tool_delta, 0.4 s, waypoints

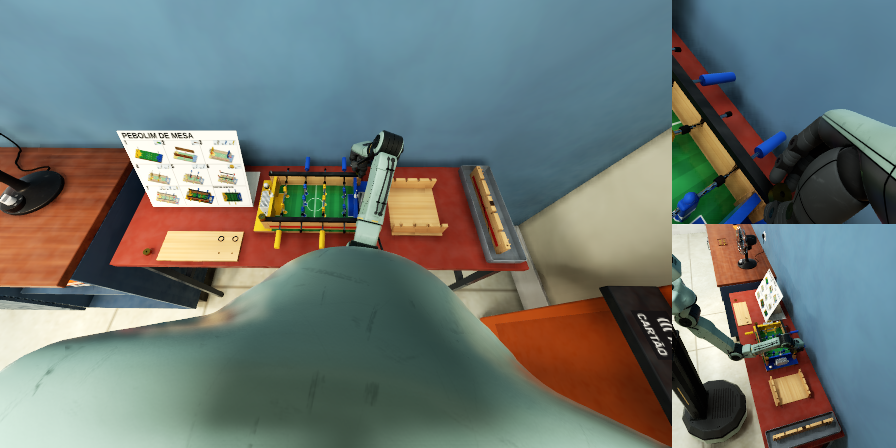R 92 699 615, 0 100 0, -33 0 94, 20, tips 20 35 149, 31 73 150, 9 75 150, -13 48 80. Base. Head 10 62. Camera 807, 0 88 47, 100 0 0

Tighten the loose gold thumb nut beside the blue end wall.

R502500500500499567482t502514496i499493498m499489496r500500495 B500500500 E500500
